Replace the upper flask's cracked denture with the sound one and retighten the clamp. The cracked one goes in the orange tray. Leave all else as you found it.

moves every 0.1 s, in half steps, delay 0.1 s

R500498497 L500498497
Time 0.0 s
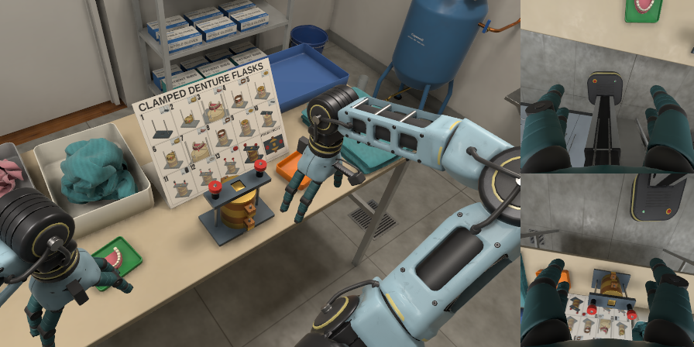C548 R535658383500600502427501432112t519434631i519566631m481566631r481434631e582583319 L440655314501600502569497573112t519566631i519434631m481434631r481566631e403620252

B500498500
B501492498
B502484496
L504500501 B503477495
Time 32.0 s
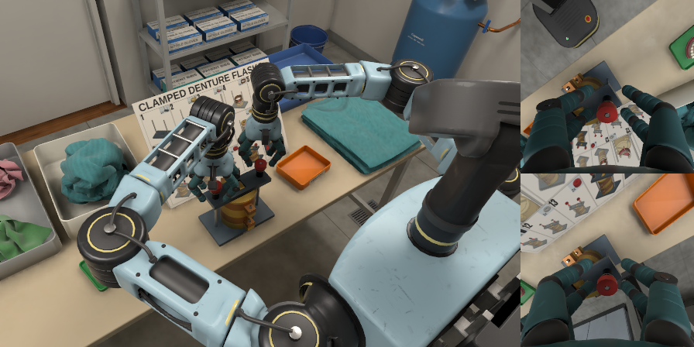C548 R511678421498600499599502490038t519472631i519527631m481528631r481472631e590624429 L486680397498600500400498507038t519528631i519473631m481472631r481528631e457627325

R521502485500652500500e514492503 L480500514500654500500m500501500
R517500480499654499500e510490502 L484498518501654501500
R512498478499654499500e506490500 L491498520501652501500
R509498475500654500500e499490499 L495498521501652501500
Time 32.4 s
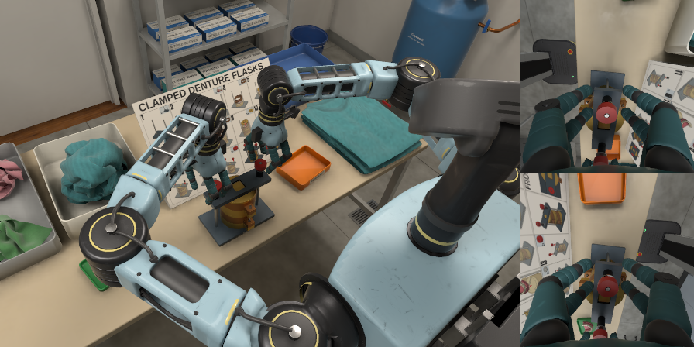C548 R513679422498600501554502416040t519472631i519528631m481528631r481472631e593623429 L482680399498600501444498583040t519528631i519472631m481471631r481529631e457627326

R503500475500652500500 L502500523501652501500
R498500472500652500500 L507498521501652501500
R493500473499652501500 L511498520500652500500
R488500476499652501500 L515498516500654500500
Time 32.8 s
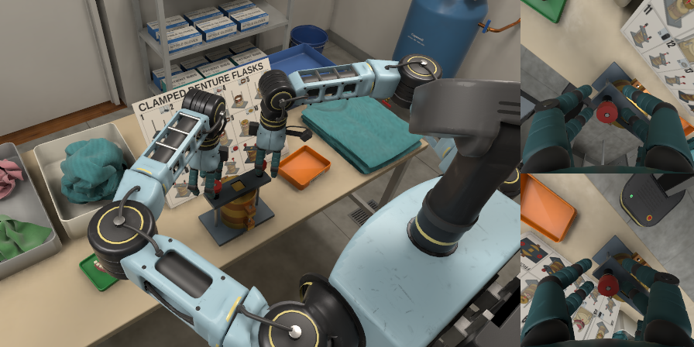C548 R514679422500600502468502405040t519472631i519528631m481528631r481472631e593621429 L482680402500600502529498596040t519528631i519472631m481472631r481529631e459628330

R486500480499644501500e480478491 L517498512500646500500
R487498487500604500500e482470490 L513498507503604500500
R493498493500556500500e490476493
hold
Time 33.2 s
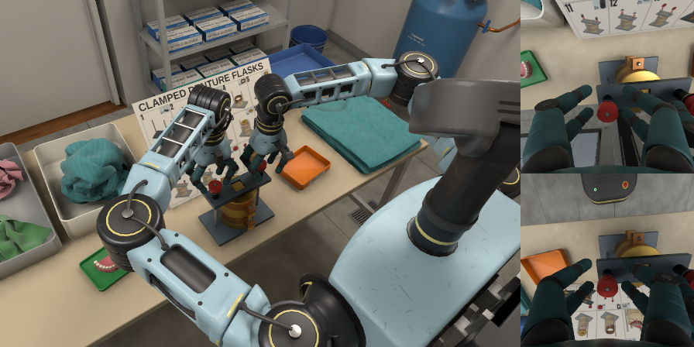C548 R515679420501600502409502458040t519472631i519528631m481528631r481472631e590618428 L484680405502600501590498544040t519528631i519472631m481472631r481529631e461628332

R501498499 L503500497500504500500
hold
hold
R501498499500498500500t500512500i500488500m500488500r500512500 L501498499t500488500i500511500m500512500r500488500
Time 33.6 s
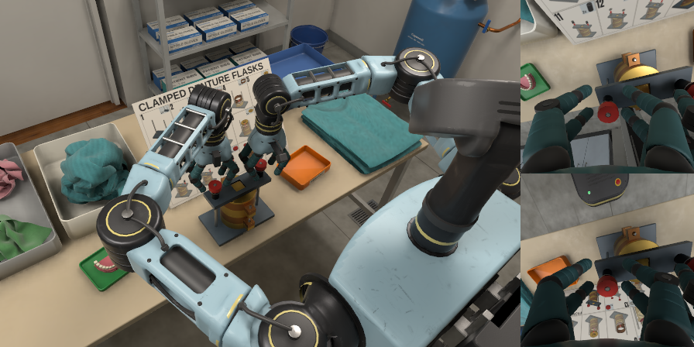C548 R515679420501600502406502467040t519472631i519528631m481528631r481472631e590617428 L484680405502600502593497536040t519528631i519472631m481472631r481529631e461628332

R501498499 L501498499500498500500
R501498499500496500500t500512500i500488500m500488500r500512500 L501498499500496500500t500488500i500512500m500512500r500488500
R503498500500488500500i500495500m500500499r500500499 L500500497500488500500t500501500i500501500m500502499r500497499
R508498503500448500500t500502499i500498499m500495498r500504498 L494500494500448500500t500500498i500504497m500508496r500491496
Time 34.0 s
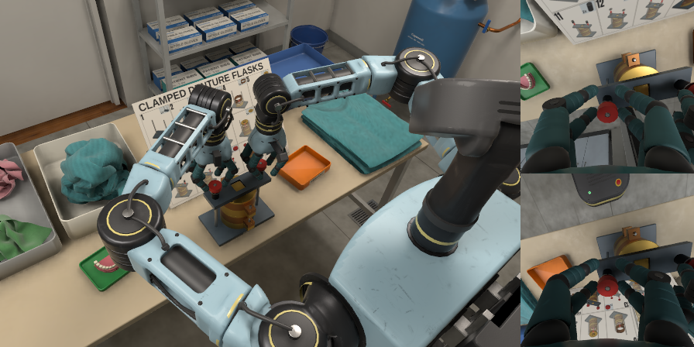C548 R515679420501600502406502466018t519483631i519517631m481522632r481479632e590617428 L484680405502600502593498537019t519517631i519482631m481478632r481523632e461628333

R513498507500402500500t500504498i500494497m500489496r500511496 L487500490500402500500t500496496i500510495m500516493r500484493
R515498513500368500500t500508496i500487494m500481494r500518494 L485498484500368500500t500491496i500514494m500519492r500481492
R514500517500352500500t500510495i500484493m500478492r500522492 L486498480500352500500i500510496m500518493r500482493
R510500521500348500500 L492496477500348500500t500497499i500505498e489490483
